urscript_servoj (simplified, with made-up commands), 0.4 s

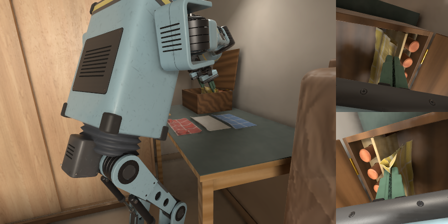R joints 121 -7 -116 51 -92 74 4, 655 -12 911, 32 -22 -92, -76 52 -39, 3. L joints 107 12 -77 41 79 -69 -97, 739 124 928, 32 -22 -92, 76 -52 39, 2. Torso joints 424. Base. Camera -419 -574 1073, 71 66 -24, 67 -74 -6
right: servoj([2.1055, -0.1138, -2.0171, 0.8870, -1.6085, 1.2956, 0.0715])
right: rq_move(249)
left: servoj([1.8630, 0.2053, -1.3374, 0.7237, 1.3706, -1.2013, -1.6846])
left: rq_move(251)
set_torso([0.424])
set_base([0.000, 0.000, 0.0000])

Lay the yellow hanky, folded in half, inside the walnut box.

right: servoj([2.0810, -0.1163, -2.0232, 0.8803, -1.6165, 1.2770, 0.0772])
right: rq_move(255)
left: servoj([1.8438, 0.2035, -1.3396, 0.7196, 1.3608, -1.1904, -1.6876])
left: rq_move(255)
set_base([0.000, 0.000, 0.0003])
